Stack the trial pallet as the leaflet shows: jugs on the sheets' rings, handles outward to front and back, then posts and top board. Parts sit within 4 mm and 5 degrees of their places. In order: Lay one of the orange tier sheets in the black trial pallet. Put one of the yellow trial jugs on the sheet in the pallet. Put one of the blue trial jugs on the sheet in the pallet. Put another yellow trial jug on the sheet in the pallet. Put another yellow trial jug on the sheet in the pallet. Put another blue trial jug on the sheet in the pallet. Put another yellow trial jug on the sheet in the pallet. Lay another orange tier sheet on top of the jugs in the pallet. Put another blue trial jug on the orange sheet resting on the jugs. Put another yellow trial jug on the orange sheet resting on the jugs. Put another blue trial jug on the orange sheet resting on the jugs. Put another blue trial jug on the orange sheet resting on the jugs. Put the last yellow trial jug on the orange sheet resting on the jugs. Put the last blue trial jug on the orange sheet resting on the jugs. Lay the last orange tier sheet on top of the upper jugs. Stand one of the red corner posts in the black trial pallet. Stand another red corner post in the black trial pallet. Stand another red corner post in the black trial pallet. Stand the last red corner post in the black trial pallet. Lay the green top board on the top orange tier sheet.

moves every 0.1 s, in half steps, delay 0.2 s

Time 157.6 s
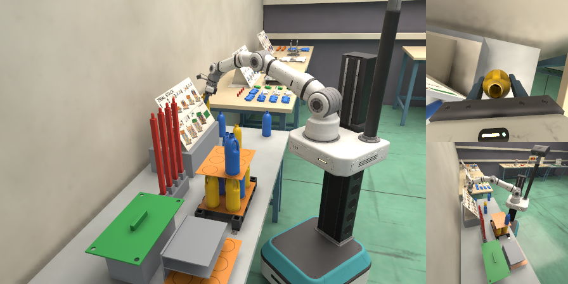C525 R477658727463593501504500600054e555580656

R560444466500480500500
R574458454500474500500
R576464446498470500500
R562472438498466498500
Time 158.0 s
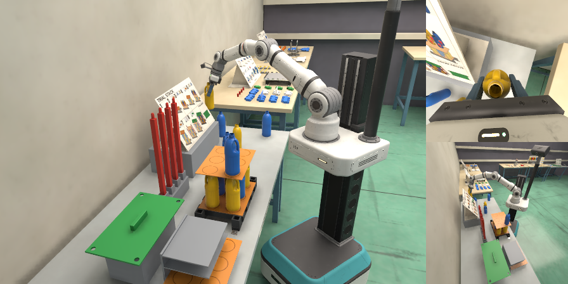C525 R487644723463593498493499600054e563563651

R546478430498464498500
R532482420500462498500
R522486412500460500500
R516486408500460500500
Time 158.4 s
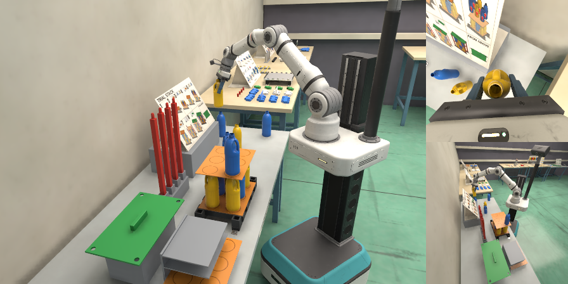C525 R498639712464593490473500596054e568553646

R514486408498460498500
R516486408498460498500
R520488408498460500500
R520488408498460500500
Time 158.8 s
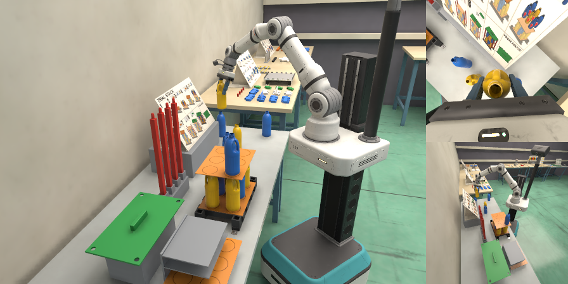C525 R502636694468593481447500585054e571543637

R518486408500460500500
R514486410500460500500
R514486410500460500500
R516486412498460498500
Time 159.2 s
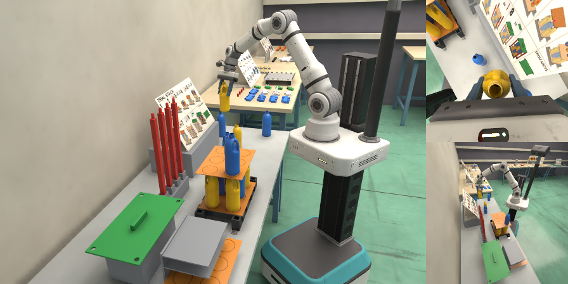C525 R506634675475593473425500567054e574536628

R518486412498460498500
R518486412498460500500
R520486412500460500500
R520486412500460500500
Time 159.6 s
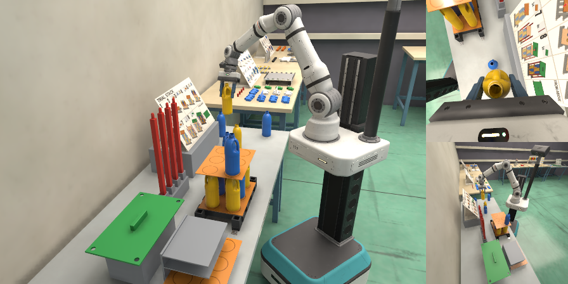C525 R509631657484593466410500543054e576531619

R518486412500462500500
R514488414498462498500
R510490416498460498500
R506492420500460500500
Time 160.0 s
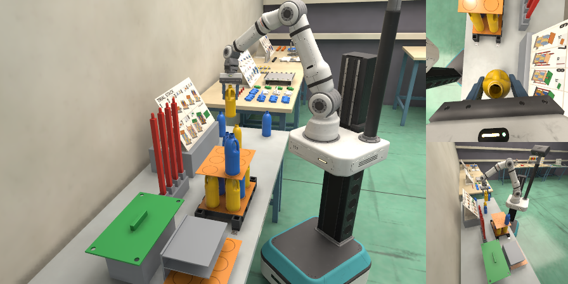C525 R513628638494593464401500516054e579526609

R506492420500462500500
R506492420500462500500
R506494420498460500500
R508494422498460500500
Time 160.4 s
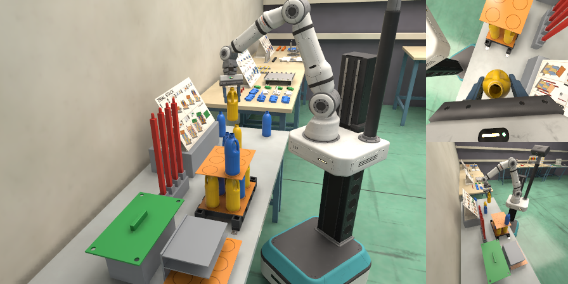C525 R515626619506593464401500484054e580523600

R510496424498460500500
R508496424500462500500
R506494424500462500500
R506492422500460500500
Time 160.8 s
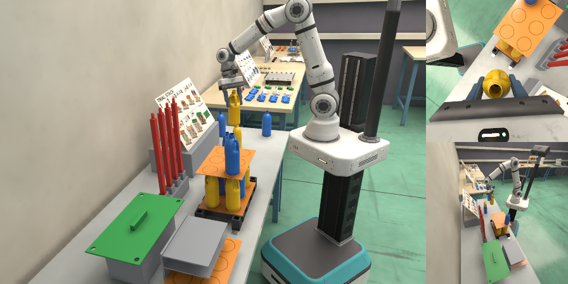C525 R516625605515593466409500460054e581522595

R508494422498460500500
R508494422498462500500
R508494422498462500500
R506494422500460500500
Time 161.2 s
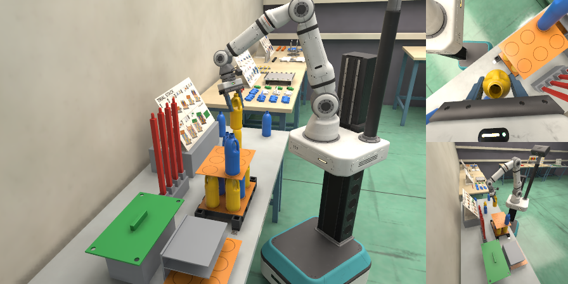C525 R518624589524593472424500435054e581521589

R504496422500460500500
R502498422500462498500
R502498422498462498500
R500502418498466500500
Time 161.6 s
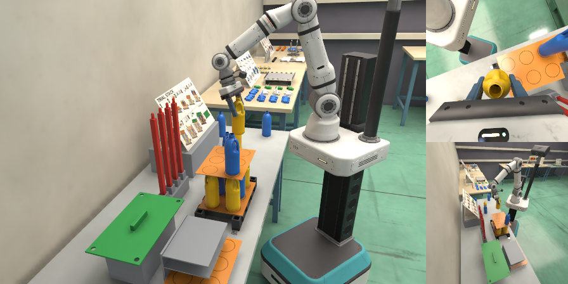C525 R519623573531593480445500417054e581521583

R500510412498472500500
R494518408500478500500
R488526410500482500500
R484532426498486500500
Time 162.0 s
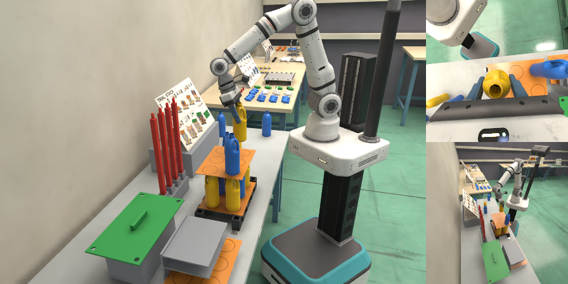C525 R519624556535593488467501406054e577523576

R486536446498492500500
R490538470
R494538486
R498530494
